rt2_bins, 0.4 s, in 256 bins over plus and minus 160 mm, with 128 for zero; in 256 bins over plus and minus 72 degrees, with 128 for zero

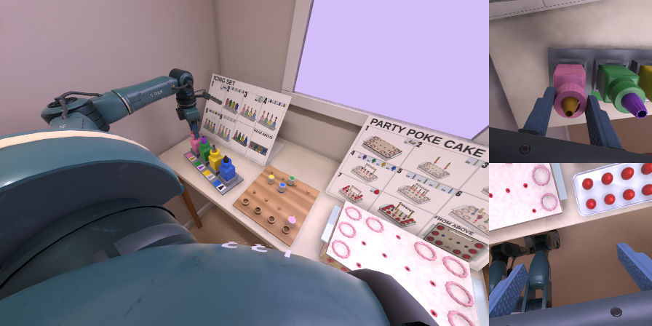R 300 -361 293, 0 0 -100, 0 -100 0, 110. L 413 567 126, -1 0 -100, -37 -93 0, 38. Base. Head 38 46. Camera 93 50 533, 55 43 -72, 62 -79 0

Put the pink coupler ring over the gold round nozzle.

0 128 128 128 128 128 128 0 128 128 128 128 128 134 178 128 128 128 128 128
